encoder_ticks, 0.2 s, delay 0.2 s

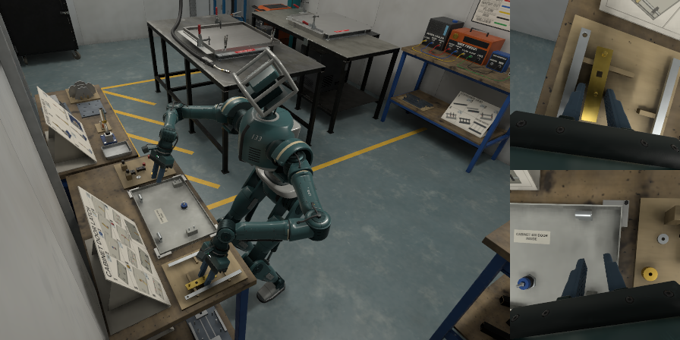R joints 79 48 -74 115 -113 84 51, 493 -165 78, 40 10 -91, 24 -97 0, 28. L joints 78 69 -83 101 -110 67 38, 529 370 25, 42 1 -91, 4 -100 1, 32. Torso joints 340. Base. Camera 813 1014 1055, -46 -64 -62, -83 55 5
2944,2594,1205,3353,768,3009,2629,28,2941,2833,1102,3203,800,2805,2485,32,340,0,0,2048

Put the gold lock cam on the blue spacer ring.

2926,2701,1231,3275,783,2974,2542,28,2941,2833,1102,3203,800,2806,2484,32,340,0,0,2048
